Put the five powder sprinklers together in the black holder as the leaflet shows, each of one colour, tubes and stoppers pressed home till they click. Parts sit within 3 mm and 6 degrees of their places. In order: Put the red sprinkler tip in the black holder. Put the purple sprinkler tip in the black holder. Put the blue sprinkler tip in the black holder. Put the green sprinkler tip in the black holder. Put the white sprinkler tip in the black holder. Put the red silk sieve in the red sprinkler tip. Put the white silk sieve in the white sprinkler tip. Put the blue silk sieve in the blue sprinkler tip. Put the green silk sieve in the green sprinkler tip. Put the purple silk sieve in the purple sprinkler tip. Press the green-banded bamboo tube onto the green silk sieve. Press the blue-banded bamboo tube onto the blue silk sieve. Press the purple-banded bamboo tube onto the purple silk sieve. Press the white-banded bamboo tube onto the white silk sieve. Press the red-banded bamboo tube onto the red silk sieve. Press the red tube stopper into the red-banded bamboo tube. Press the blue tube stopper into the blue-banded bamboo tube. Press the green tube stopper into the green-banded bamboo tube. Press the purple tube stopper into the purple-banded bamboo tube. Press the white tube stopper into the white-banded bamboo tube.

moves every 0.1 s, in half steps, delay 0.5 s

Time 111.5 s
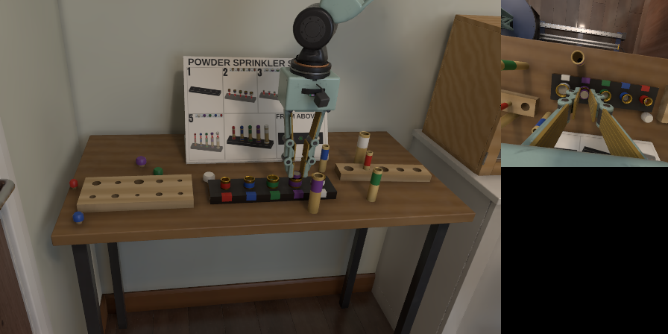C530 R537626476500600501401500483023e620462450

hold
hold
R506486499
R516472500
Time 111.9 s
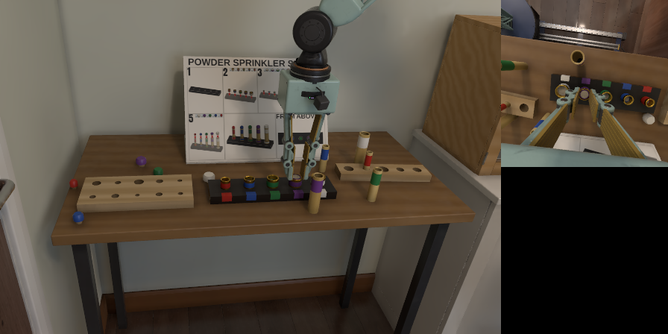C530 R537627476500600501401500483037e620462450

R540464497
R562468496
R586472492
R597470492
R602468492499500498500
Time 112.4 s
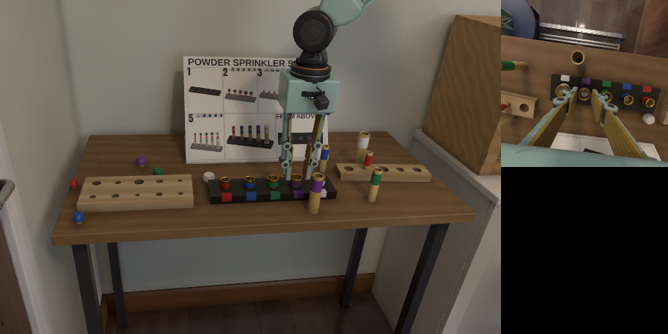C530 R538625476500600501401500483037e622461450

R603466494
R602466492
R599468491
R587474494
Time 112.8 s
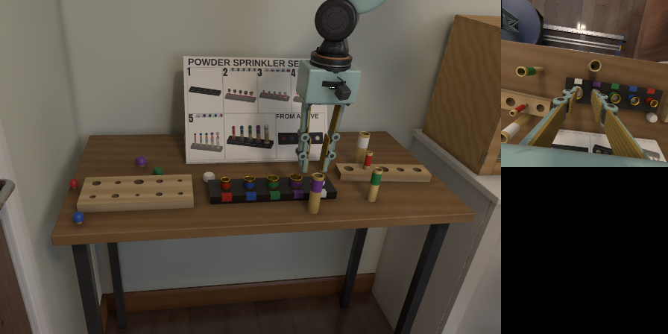C530 R552619475499600501401499483037e635450448

R570484497
R542504496
R524520498
R507524500
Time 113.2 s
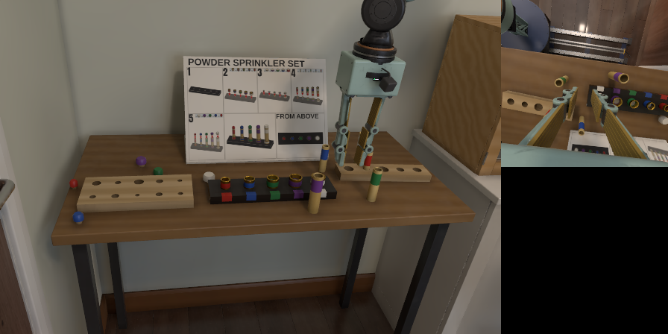C530 R573612473498600501401498483037e652439445

R503516501
hold
hold
hold
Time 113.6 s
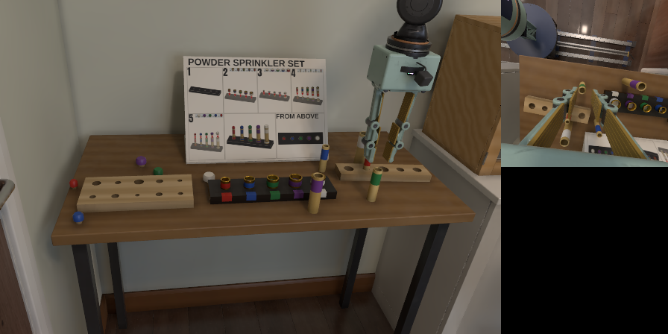C530 R586610472498600501401498483037e658436444

hold
R500514500
R500528500
R500540500
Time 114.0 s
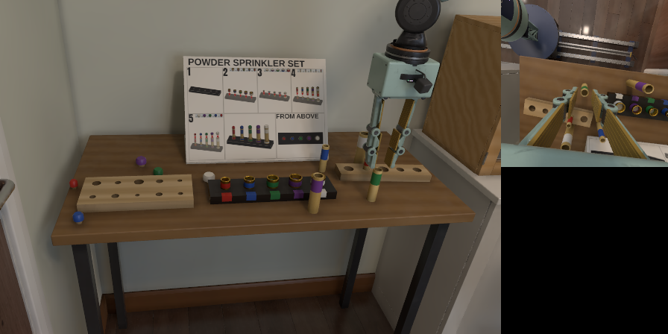C530 R586613472500600501401500483037e656437445

R498538501
R498530501
R498520501
hold
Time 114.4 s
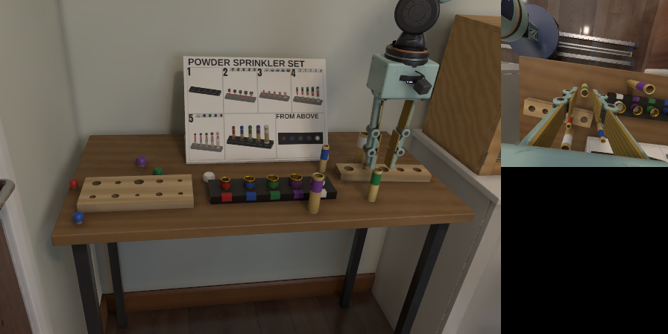C530 R586616472500600500401500483037e654439446

R501504502
hold
R500500500500500500462
hold
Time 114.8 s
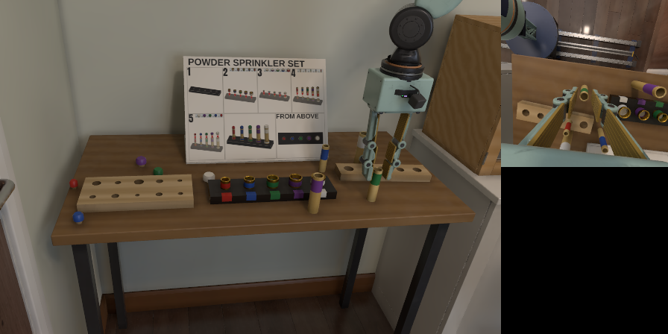C530 R586622473500600500401500483037e649441448

hold
hold
hold
hold
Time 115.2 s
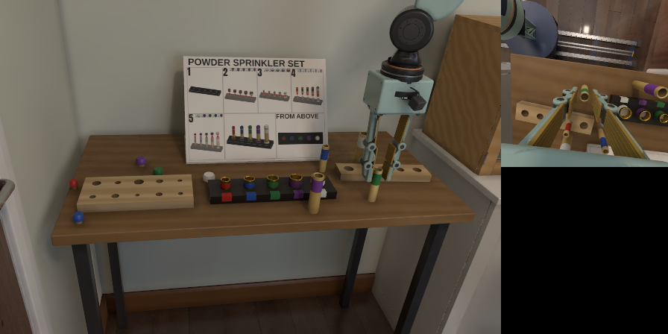C530 R586623473500600500401500483037e649442448

hold
hold
R501484502
R501464506
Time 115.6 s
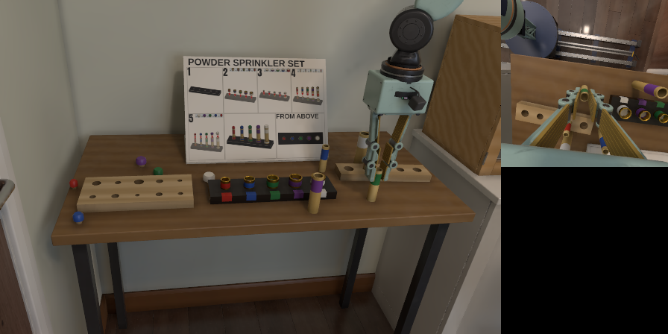C530 R586623473500600501401500483021e649442448

R501442518
R498434529
R500438528
R500454521
R500474512
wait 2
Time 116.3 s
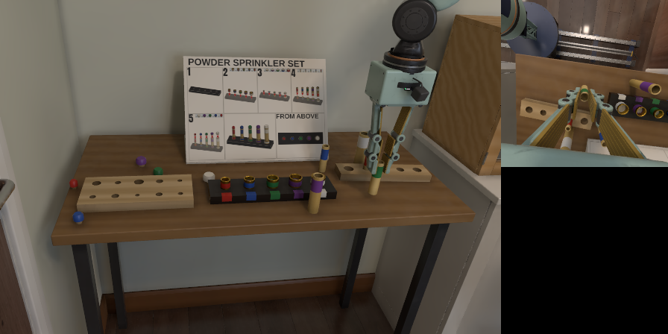C530 R586614475499600501401500483021e657437447

hold
B501500500
B507500500
B517500500
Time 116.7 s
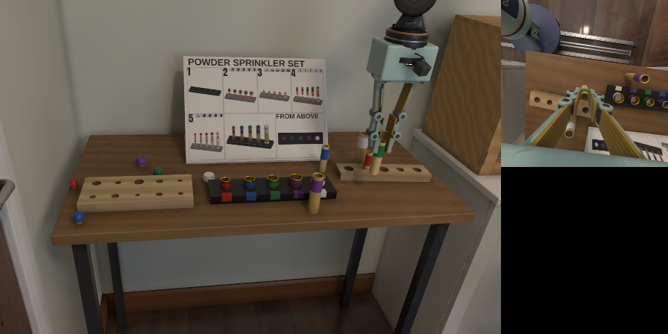C530 R586606479500600500401500483021e660436446

B529500500
B541500500
B550500500
B557500500
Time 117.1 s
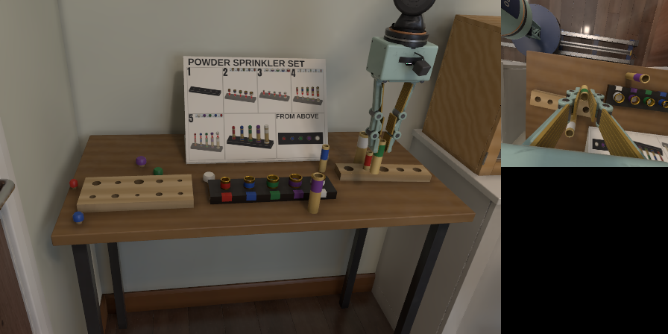C530 R586606479500600501401500483021e660436446

B562500500
B564500500
B563500500
B560500500
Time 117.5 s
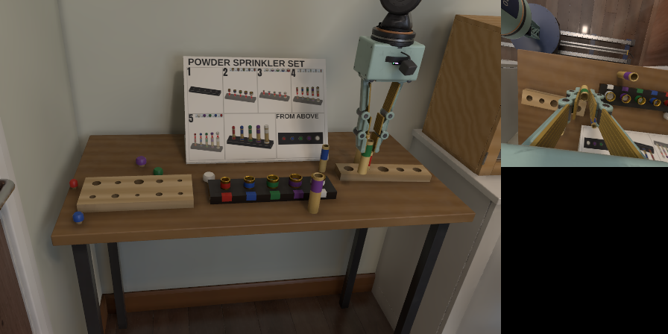C530 R573606477499600500401499483021e645436443

B554500500
B546500500
B537500500
R501500502499500503500 B526500500
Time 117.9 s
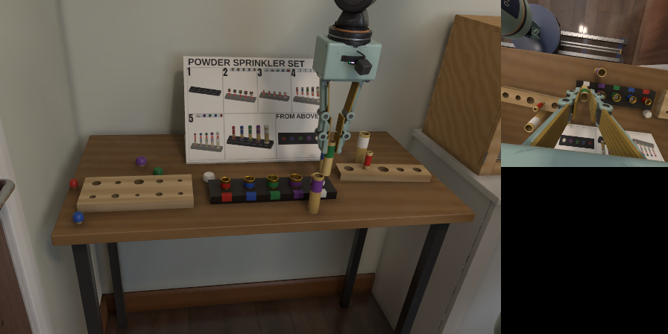C530 R548606472500600501401500483021e619436439

B513500500
hold
hold
hold
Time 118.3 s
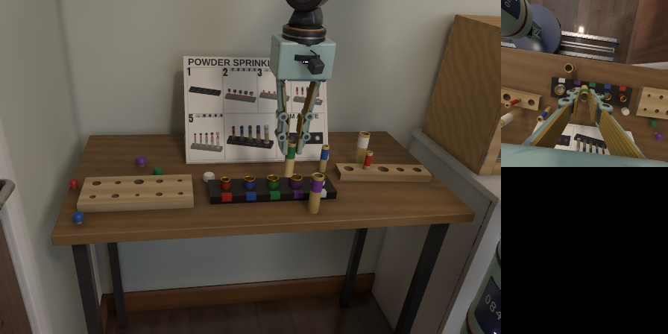C530 R526606468501600501401501483021e599436436

hold
R499500503
R500504516
R503510529
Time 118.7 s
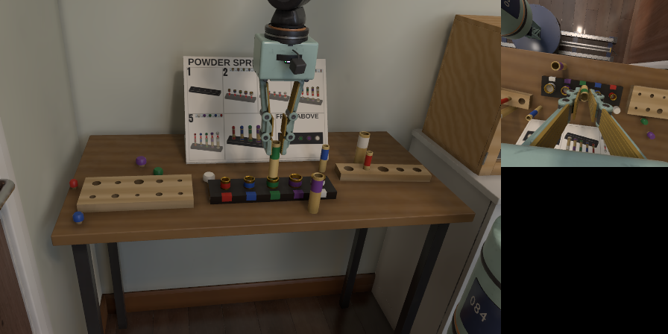C530 R521606468500600500401500483021e596436435

R501514530
R501516522
R501514513
R501512506
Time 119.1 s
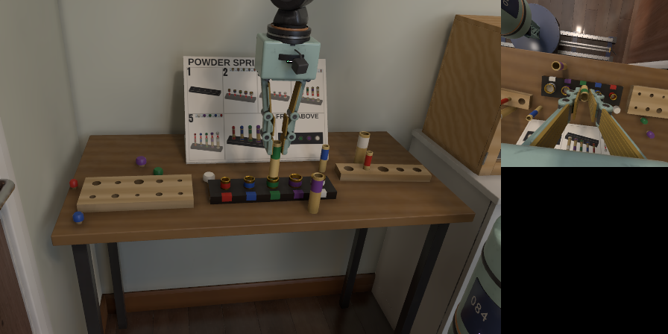C530 R521606468499600500401500483021e596436436

hold
hold
hold
hold
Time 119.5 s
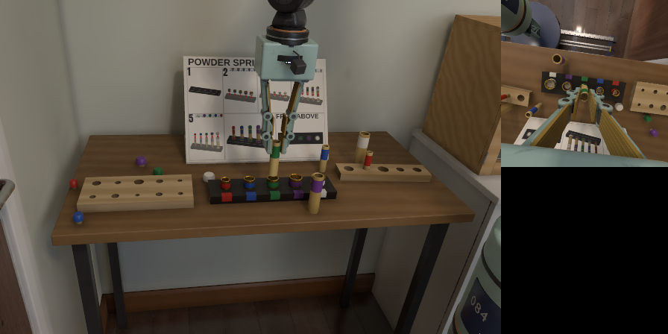C530 R522609474500600500401500483021e593438439

hold
hold
R502500499
hold
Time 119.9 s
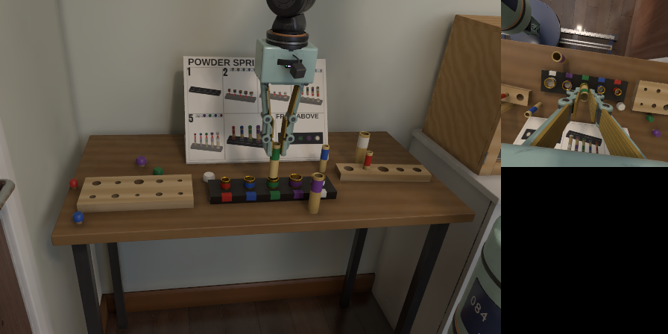C530 R522610474500600500401500483021e593438439

hold
R501500502
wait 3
R500504500
R500506500
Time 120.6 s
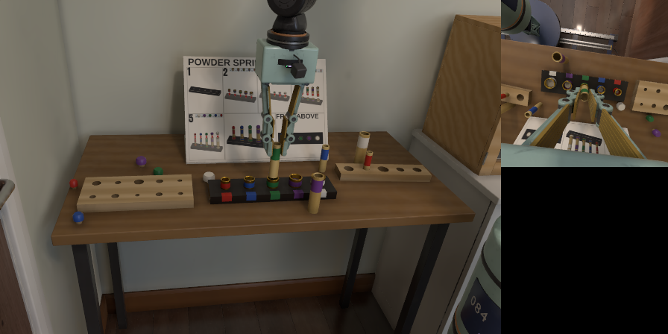C530 R522610474499600500401500483021e593438439

R500508500
R500508500
R500510500
R500510500
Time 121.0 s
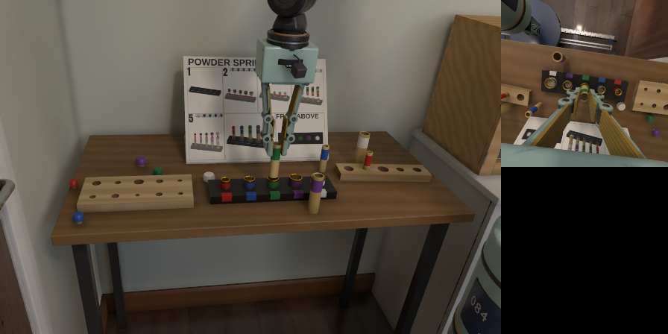C530 R522610474500600500401500483021e593438440

R500508500
R500508500
R502510499
R500508500
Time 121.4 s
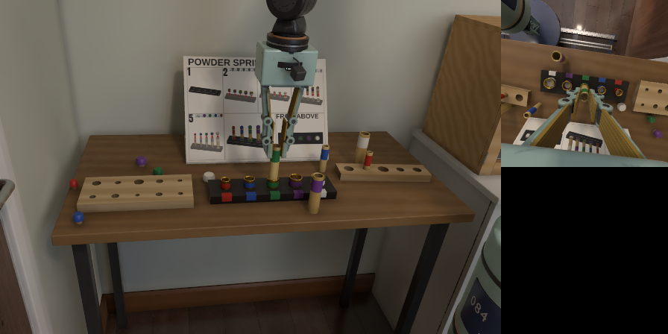C530 R522612474500600500401500483021e592439440

hold
R500504500
hold
hold
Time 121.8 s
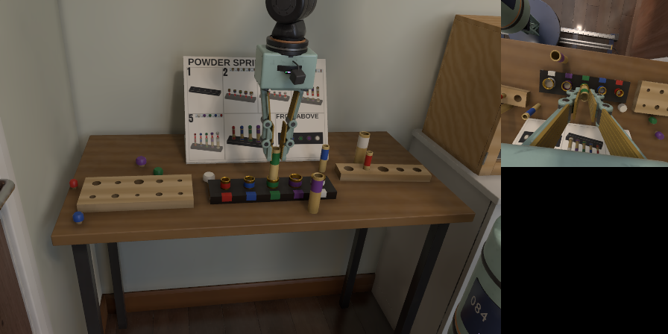C530 R522614474500600500401500483021e591439441

R500500500
hold
hold
hold
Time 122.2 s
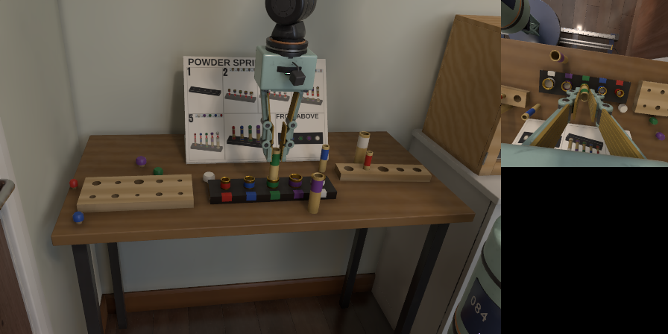C530 R522614474499600500401499483021e591439441

hold
hold
hold
hold
R500500500500500500514
R500500500500500500513
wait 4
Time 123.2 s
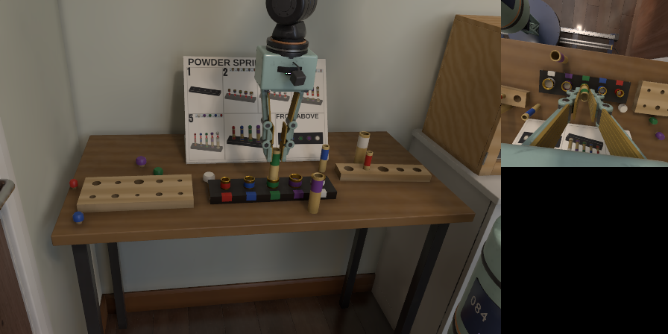C530 R522614474500600500401500483021e591439441

R500496500
R500482500
R501464502
R505444504
R509438508
R523454519
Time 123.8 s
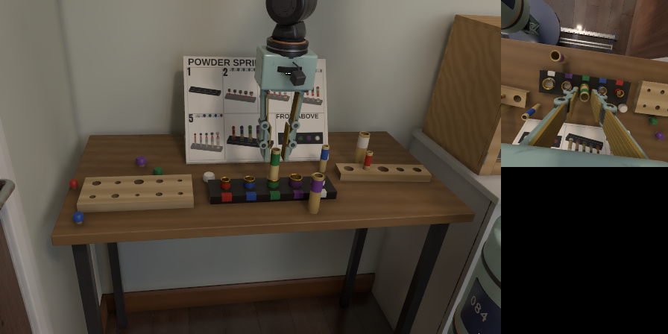C530 R522614474500600500401500483035e591439441

R535482533
R554508549
R567522560
R575530565
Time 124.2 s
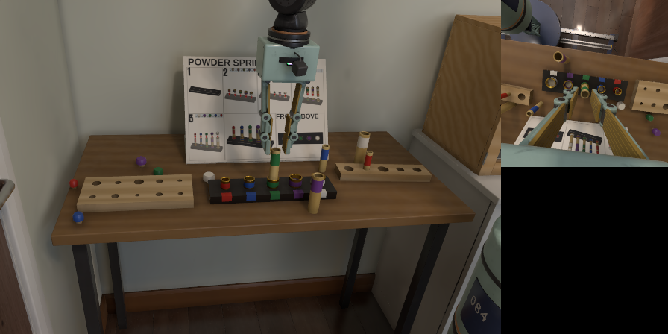C530 R523605475499600501401499483035e598435438

R575530565
R578530566
R576528567
R571526563
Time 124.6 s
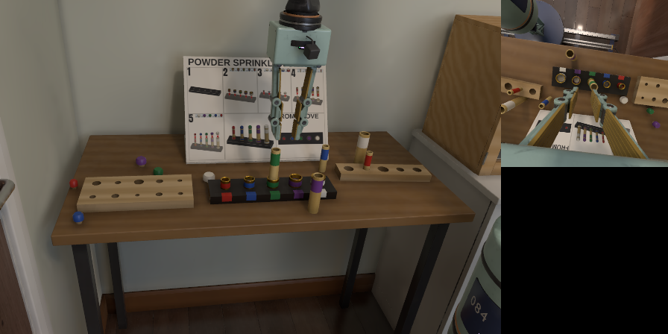C530 R531602482499600500401499483035e604434442

R564524555
R547522542
R528520525504498495500
R513516511
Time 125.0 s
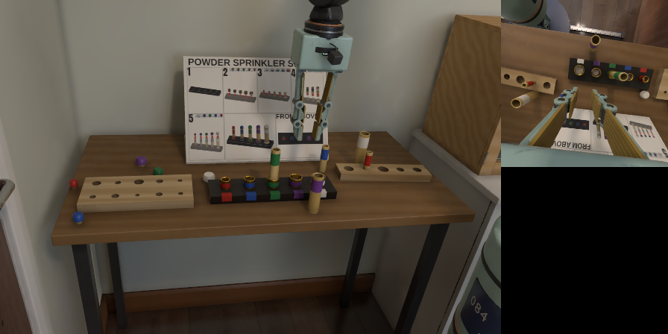C530 R547609496498600499401498483035e609434450

R505510504
R500506500
hold
hold
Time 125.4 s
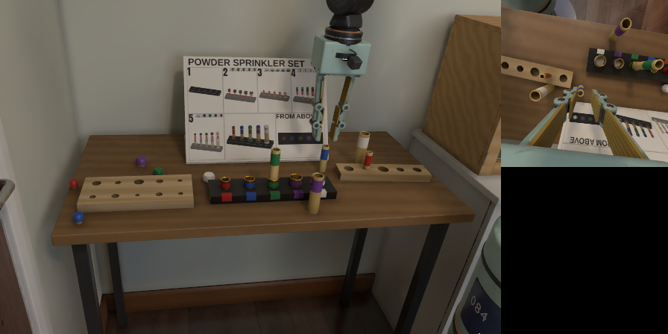C530 R559613507498600499401498483035e611436457

hold
R498512501
R497526499
R499540498
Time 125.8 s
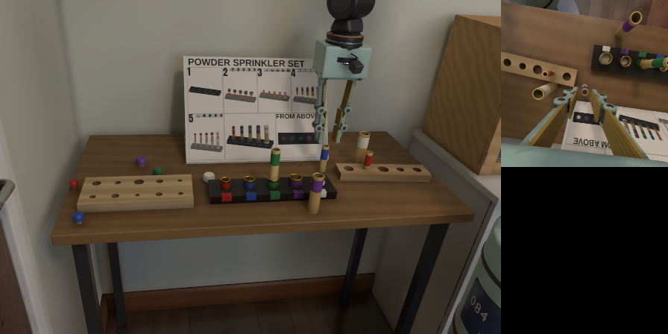C530 R560616507500600500402500482035e610436458

R501540497
R500532500
R499520498
R500508500
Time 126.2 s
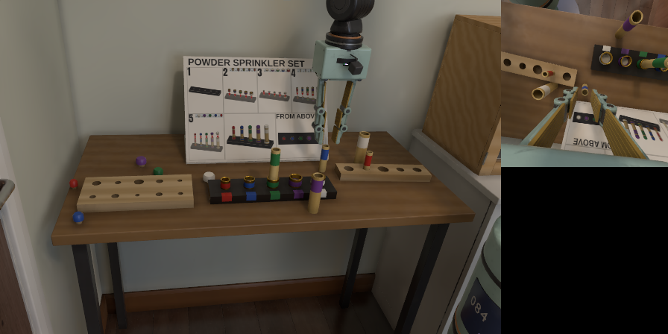C530 R560617507500600500402500482035e608437459

R500502500
hold
R500500500500500500465
hold
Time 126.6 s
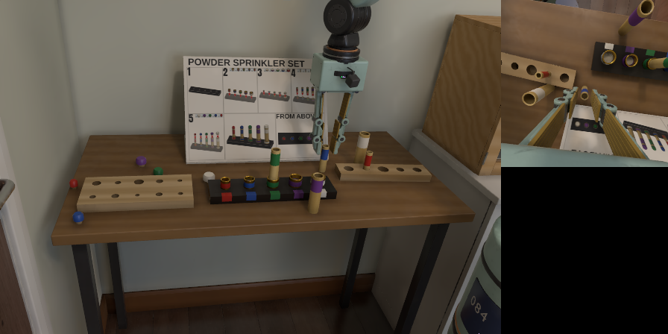C530 R560625507500600500402500482035e604440463

hold
hold
hold
hold
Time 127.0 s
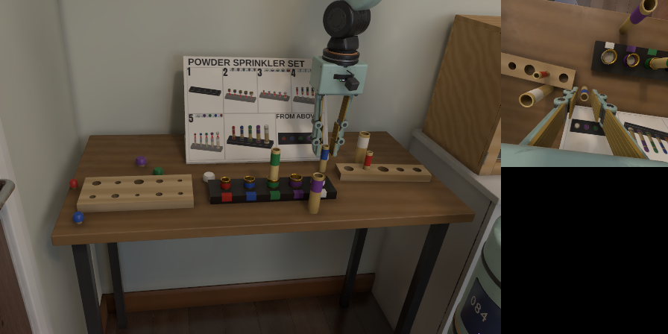C530 R559625507500600500402500482034e604441463

hold
hold
R500480500
R499458498
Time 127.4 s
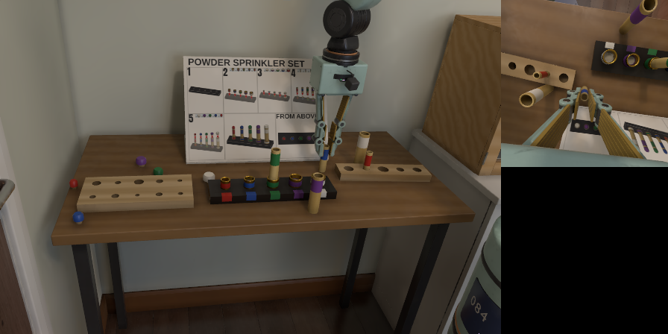C530 R559625507500600500402500482018e604441463

R493430492
R479418484
R455422471
R434436458
R419452448
R416454443
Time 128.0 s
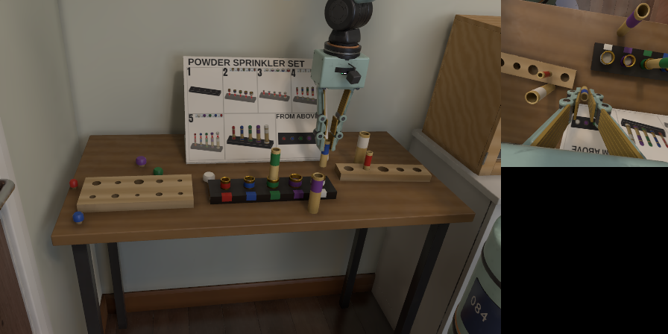C530 R559617507500600501402500482018e608437458

R413458442
R415460441
R415460441
R413460442
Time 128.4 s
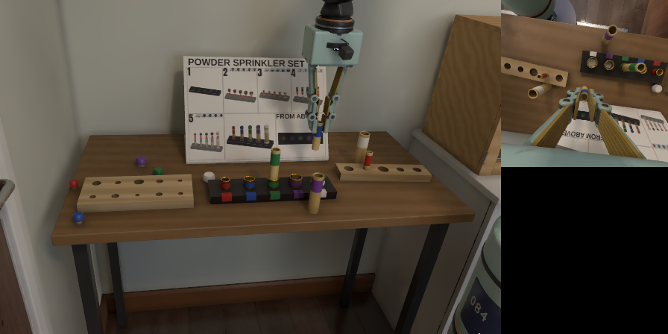C530 R547603499501600502402501482018e610433447

R414460444
R415464445498502504500
R428478452
R442500460
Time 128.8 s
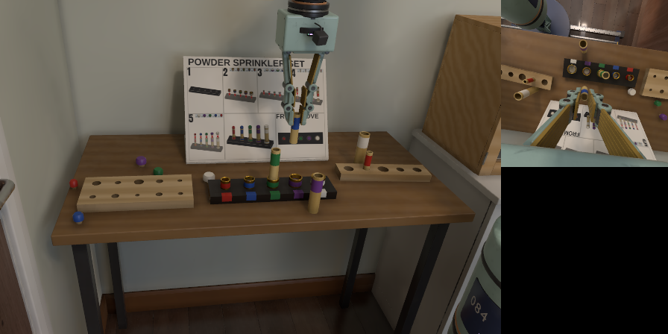C530 R528593485501600502402502482018e606433439

R460538475
R477570488
R489594497
R498598497
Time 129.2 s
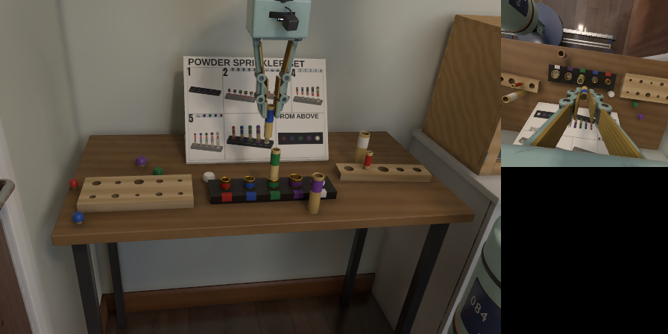C530 R513586475501600502401502483018e600434434

R499584498
R502560499
R502534499
R500518500
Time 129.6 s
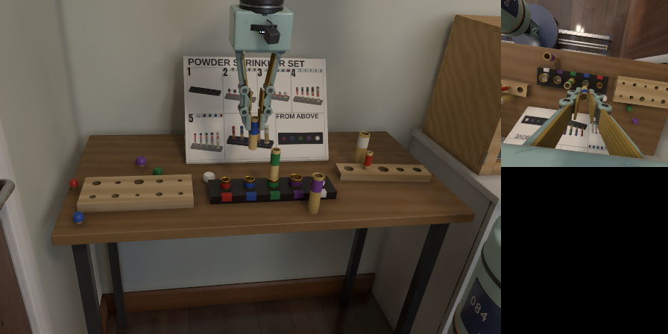C530 R508598472501600501401501483018e590438436

hold
hold
R500500500
hold
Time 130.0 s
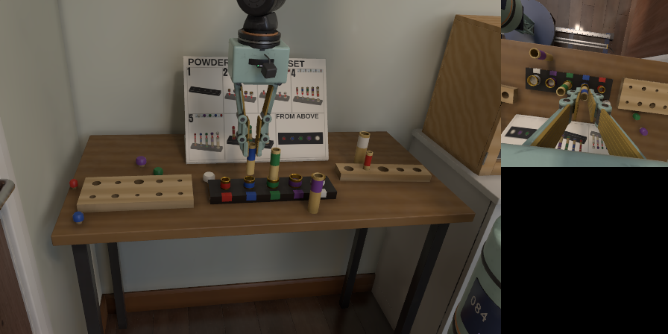C530 R508612472500600501401500483018e583443439

R500502500
R500504500
R500506500
R500508500
R500508500
R500510500
R502510499
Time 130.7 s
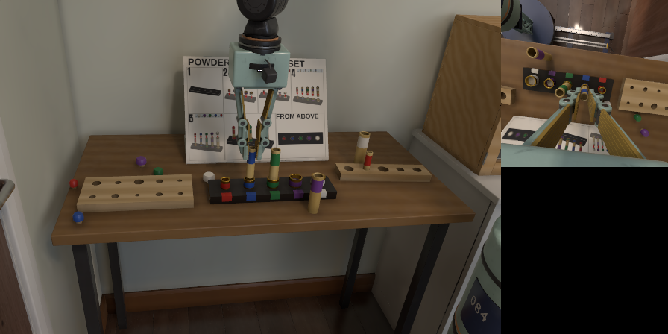C530 R507613472500600501401500483018e583443439

R500512500
R500510500
R500508500
R501508502
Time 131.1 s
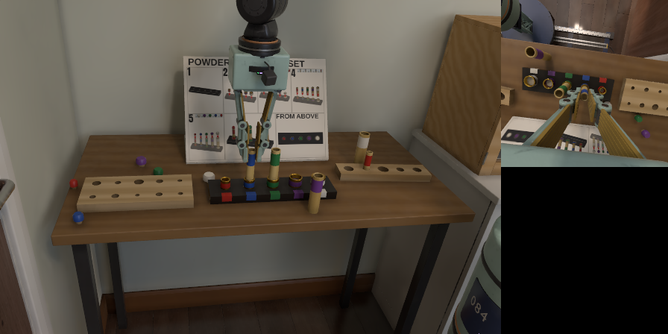C530 R507614472500600501401500483018e582444440

R501506502
hold
hold
R500500500500500500500
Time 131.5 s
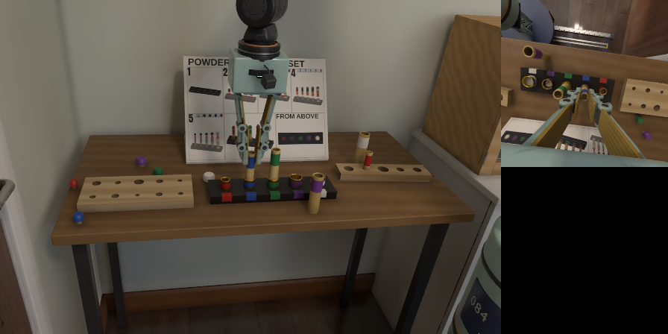C530 R507616472500600501401500483018e581444440

hold
hold
hold
hold
